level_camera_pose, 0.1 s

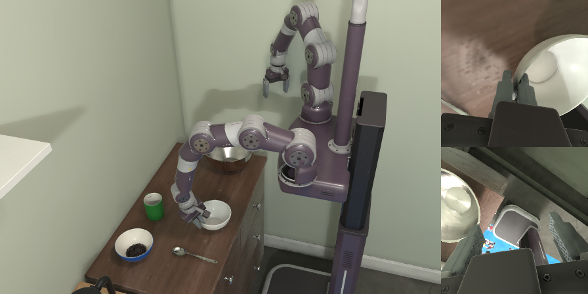R 205 1006 1784, -4 100 8, 92 0 40, 94. L -151 1283 1233, 23 95 20, 72 -30 63, 10. Camera 1349, -3 59 81, 100 5 0
R551752696496600508592500540094 L462821558523595520572470563010

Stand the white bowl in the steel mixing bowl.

L463813561523595521570468565000
